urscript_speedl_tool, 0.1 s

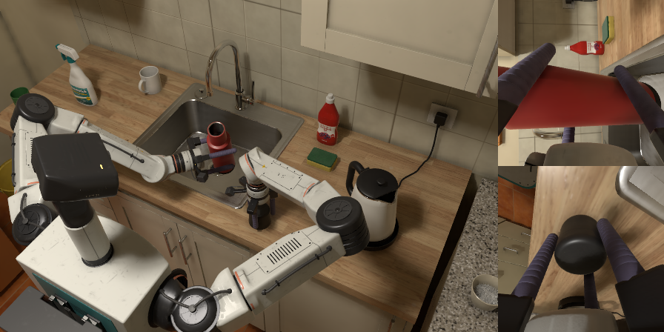R -40 1295 960, 0 100 0, -67 0 75, 71. L -132 1165 1127, 94 8 34, 2 97 -26, 103. Camera 1328, -4 74 67, 100 6 0

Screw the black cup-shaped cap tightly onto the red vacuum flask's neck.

speedl(in_tool([0.005, 0.021, -0.169, -0.05, -0.10, -0.21]), a=5) # right
rq_move(119) # right
speedl(in_tool([0.000, 0.000, 0.000, 0.00, 0.00, 0.00]), a=5) # left
rq_move(50) # left
